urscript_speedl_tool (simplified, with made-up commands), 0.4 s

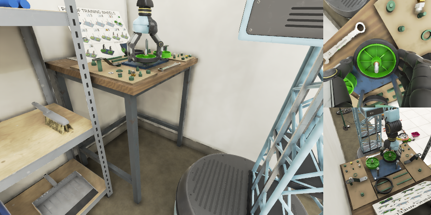R -76 155 813, 0 100 0, -94 0 -35, 116, tips 0 -72 175, 30 61 178, 0 67 177, -30 61 178. Base. Camera 1012, 2 49 87, 100 -3 0

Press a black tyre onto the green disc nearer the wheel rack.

speedl(in_tool([0.002, 0.001, 0.007, 0.00, 0.00, 0.00]), a=5)
rq_move(85)
set_thumb([0.000, 0.000, 0.000])
set_index([0.000, 0.000, 0.000])
set_middle([0.000, 0.000, 0.000])
set_ring([0.000, 0.000, 0.000])
set_base([0.000, 0.000, 0.000])
